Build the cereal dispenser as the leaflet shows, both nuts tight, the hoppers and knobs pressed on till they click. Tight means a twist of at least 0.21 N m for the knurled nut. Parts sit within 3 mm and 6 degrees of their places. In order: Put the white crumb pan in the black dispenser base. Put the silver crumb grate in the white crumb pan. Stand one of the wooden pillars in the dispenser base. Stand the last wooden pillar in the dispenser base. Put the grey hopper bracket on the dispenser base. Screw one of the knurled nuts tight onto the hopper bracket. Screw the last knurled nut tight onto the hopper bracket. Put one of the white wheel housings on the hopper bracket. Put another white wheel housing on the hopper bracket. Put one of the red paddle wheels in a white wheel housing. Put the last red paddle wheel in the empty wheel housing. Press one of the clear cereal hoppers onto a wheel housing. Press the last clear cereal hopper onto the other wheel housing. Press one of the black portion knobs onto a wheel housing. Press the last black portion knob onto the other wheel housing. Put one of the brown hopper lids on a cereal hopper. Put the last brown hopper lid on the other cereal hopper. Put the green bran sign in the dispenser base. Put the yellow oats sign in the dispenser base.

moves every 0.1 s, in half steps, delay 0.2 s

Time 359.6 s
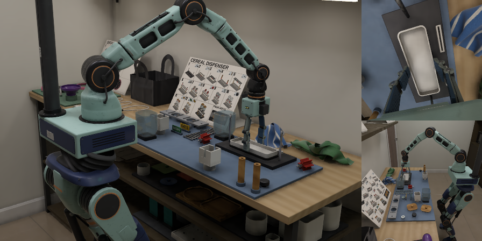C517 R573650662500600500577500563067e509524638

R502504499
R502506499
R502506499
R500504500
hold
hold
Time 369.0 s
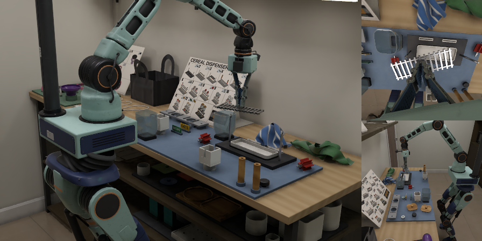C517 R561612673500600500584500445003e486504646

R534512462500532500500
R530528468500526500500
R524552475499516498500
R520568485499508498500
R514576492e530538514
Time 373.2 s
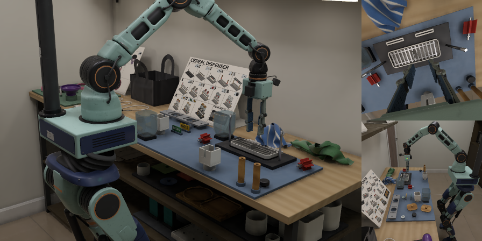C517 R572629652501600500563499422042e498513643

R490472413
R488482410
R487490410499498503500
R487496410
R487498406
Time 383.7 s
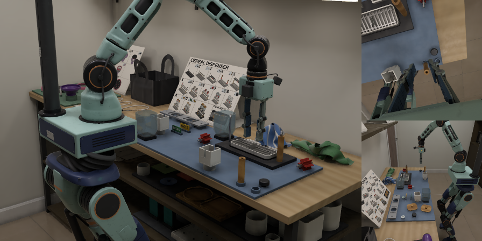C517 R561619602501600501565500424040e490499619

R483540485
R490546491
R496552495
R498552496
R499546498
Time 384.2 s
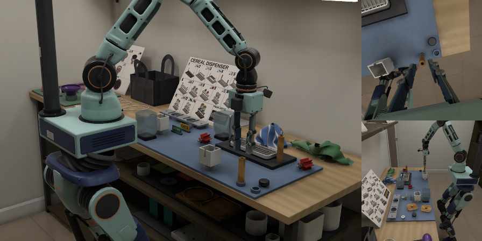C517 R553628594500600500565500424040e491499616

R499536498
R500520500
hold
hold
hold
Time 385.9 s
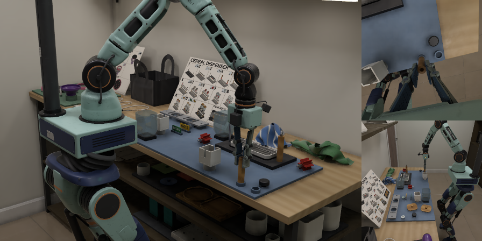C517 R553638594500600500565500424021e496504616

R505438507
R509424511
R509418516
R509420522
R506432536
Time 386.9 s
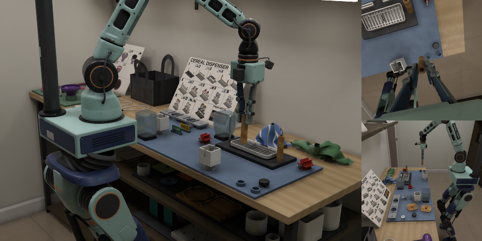C517 R555605607500600500565500424021e479492620

R498488600
R496490601
R496490601
R497490598
R497492597
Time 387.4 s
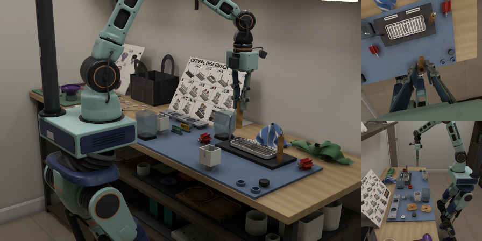C517 R554601634500600500565500424021e475492628

R497492598e501512539
R499490596
R497490597
R497494597
R497500597
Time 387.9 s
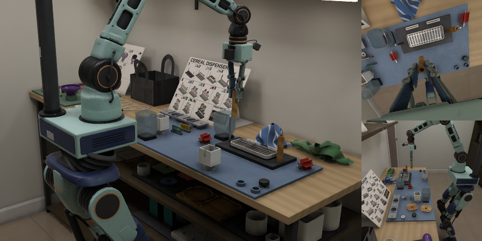C517 R553599661500600499565500424021e475494637

R503510585
R505518565
R504522542
R502520521
R500520506
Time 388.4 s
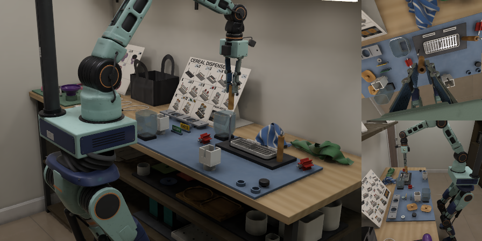C517 R553600684500600499565500424021e479500647

R500520500
R502514499
hold
hold
hold
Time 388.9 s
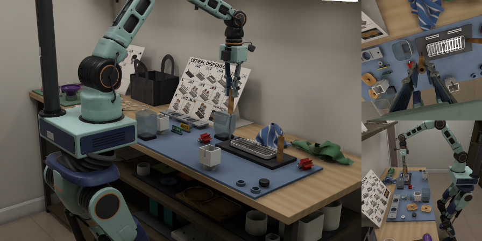C517 R553605686500600500565500424021e480502649

R500506500
R500512500
R500514500
R500514500500498500500
R500514500500494500500
R500516500500490500500
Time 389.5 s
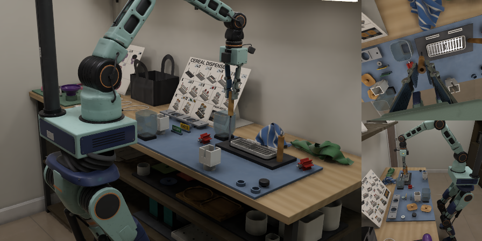C517 R553607686500600500565500424021e481503650

R500520500500482500500
R500526500500474500500
R501530502500472500500
R501532502502472499500
R500532500502470499500
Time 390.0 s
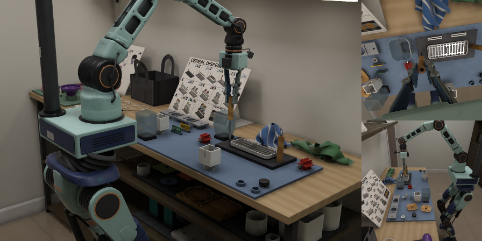C517 R553612686500600500575500433021e483504650

R498532501500470500500
R501532502500472500500
R500532500500472500500
R500530500500470500500
R500530500500470500500
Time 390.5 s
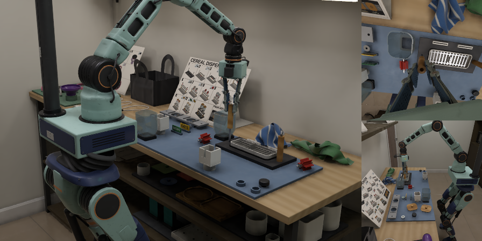C517 R553621687500600500590500456021e486507650

R502528499500474500500
R502524499500478500500
R502520499499486498500
R500518500500492500500
R500516500
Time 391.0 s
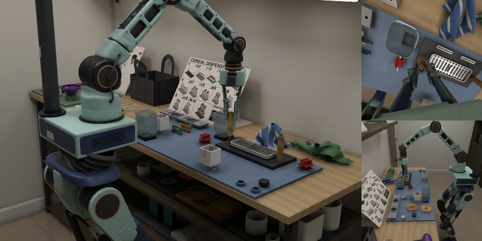C517 R553629687500600500598500480021e490510650

R500518500500500500500
R501518502
R501518502
hold
R500502500
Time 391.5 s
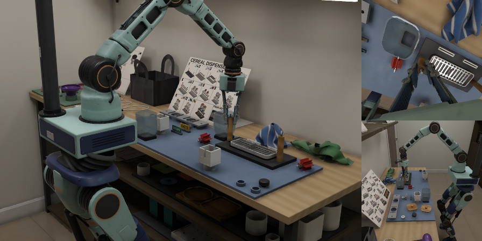C517 R553634687500600500599500483021e492512651

hold
hold
R500500500500500500514
hold
hold
hold
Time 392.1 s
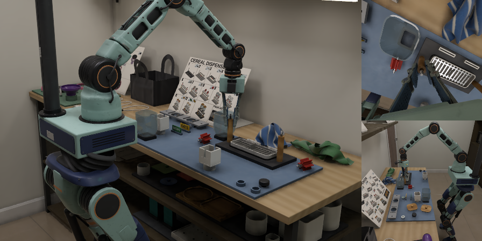C517 R553635687500600500599500483021e492512651

hold
hold
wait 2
R500482500
R500462500
R500438500
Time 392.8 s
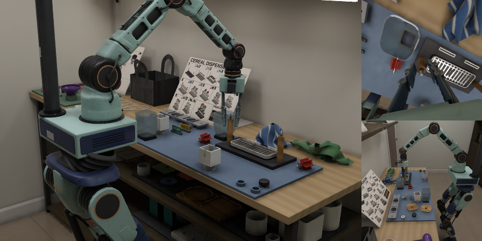C517 R553635687500600500599500483035e492512651

R501426502
R496426510500496500500
R486438523500490500540
R472462546500480500540
R458486567500472500540e480500525
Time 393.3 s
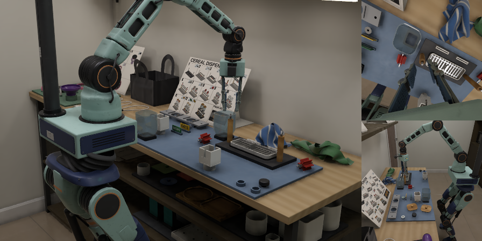C517 R552617688500600500599500485035e487506648

R452500576498470501535
R449504580498468501500
R449506582500466500500
R449506580503468501500
R452508578503470501500
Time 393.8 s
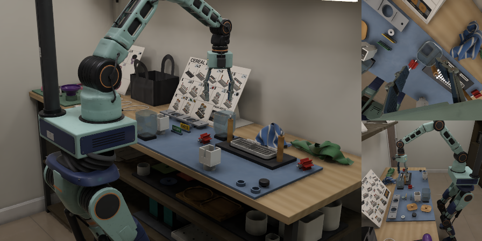C517 R540614707500600500599500512080e482505653

R454510582500472500500
R456514581500476500500
R456516581500476500500
R456520577500480500500
R453526580502480499500
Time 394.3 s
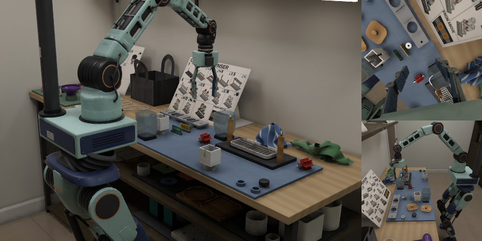C517 R527617729500600500593500538080e480511663

R454528582502482499500
R456526581502482499500
R457526579502482499500
R457530579502482499500
R462536570500484500500
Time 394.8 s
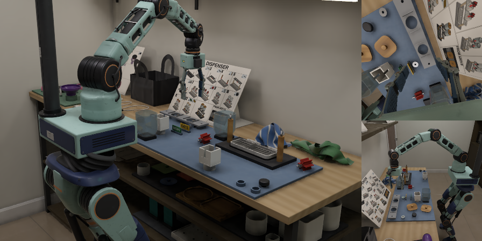C517 R515624750500600500584500554080e477522675

R468544559501486502500
R481560538503492501500
R492572518502496499500
R499568507
R500558504
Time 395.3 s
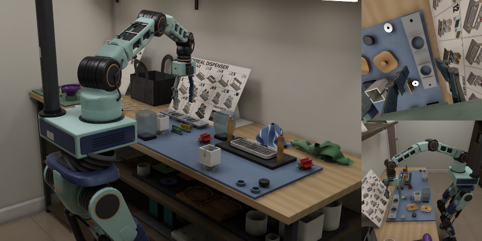C517 R506637765500600499577501563080e475539687

R501548502
R500544500
R500538500
R500530500
R500518500
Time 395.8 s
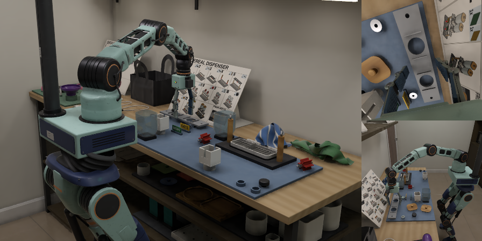C517 R506651766500600500577500564080e476548690

hold
hold
hold
R500500500500500500466
hold
hold
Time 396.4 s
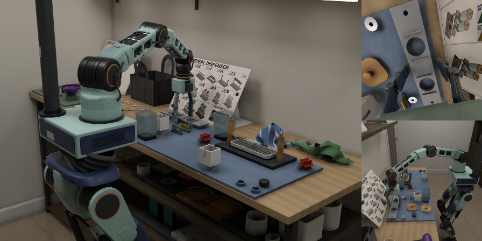C517 R506654766500600500577500564080e476551690

hold
hold
hold
hold
hold
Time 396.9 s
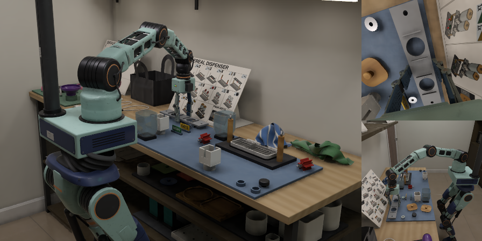C517 R506654766500600500577500564059e476551690

R500486500
R500472500
R501462502
R500460500
R498450496
R496434491
R495418487
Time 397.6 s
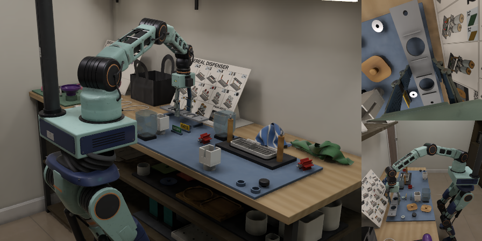C517 R506648766500600500577500564059e476547689

R496408486
R501410480
R506420472
R516436461
R526454448
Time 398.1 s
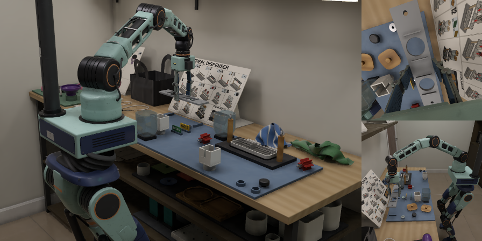C517 R505626762500600500577500564059e474532684

R538474435e507450458
R547488426
R554498421
R556502421
R558500420
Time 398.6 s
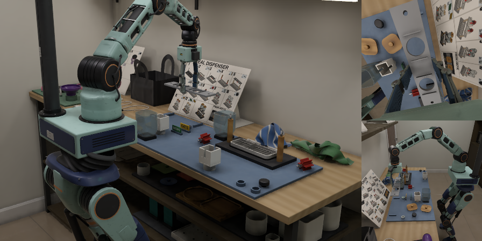C517 R514616747500600500577500564059e476518673

R558498420
R557500418
R555500419
R553500419
R552500422500502500500
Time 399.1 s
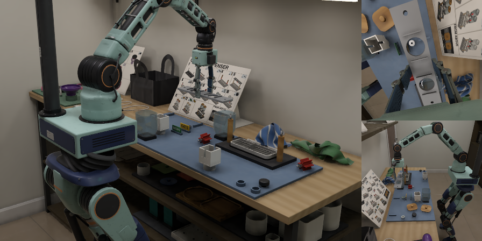C517 R529616726500600500577500564059e482510661

R552500418
R552498418
R554496417
R554496421
R555496419
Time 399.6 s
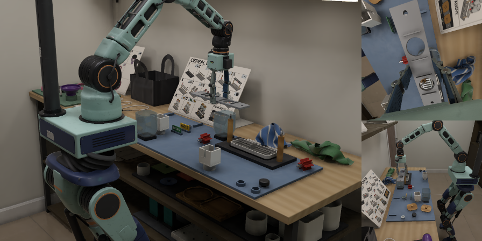C517 R544616704500600500577500563059e487507649

R554500417
R554502417
R556502416
R555500419
R552502422
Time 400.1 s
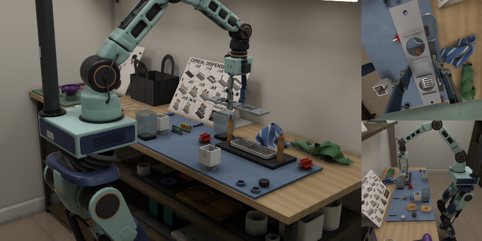C517 R559616682500600500577500563059e493506640

R543512437e519514483
R534520456
R522524474
R510522487
R503518497
